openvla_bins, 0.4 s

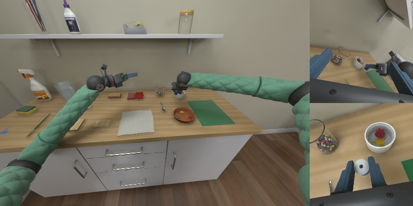R 174 -101 833, -2 21 98, 100 -1 2, 27. L -157 -170 664, 68 -35 64, 68 -3 -74, 110. Camera 1407, 0 -83 -56

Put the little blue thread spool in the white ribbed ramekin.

158 108 163 127 144 140 43 128 128 128 128 128 128 255
